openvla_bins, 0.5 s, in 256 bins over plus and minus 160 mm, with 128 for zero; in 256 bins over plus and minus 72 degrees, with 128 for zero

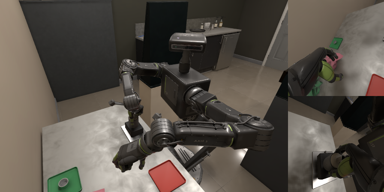R -61 135 916, 0 84 54, 12 -53 84, 57, tips 15 10 125, 24 82 126, 6 82 126, -10 41 66, -22 39 59. L -48 257 580, 1 85 53, 99 6 -10, 56, tips 15 -11 124, 24 -82 126, 6 -82 125, -10 -40 66, -21 -39 60. Base. Camera 1523, -1 -85 -53

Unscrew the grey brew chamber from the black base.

128 128 128 128 117 121 101 129 137 127 127 124 128 128 124 127 128 128 126 129 129 126 128 128 128 128 128 128 149 128 128 128 128 128 128 128 128 128 128 128 128 128 128 128 128 128 128
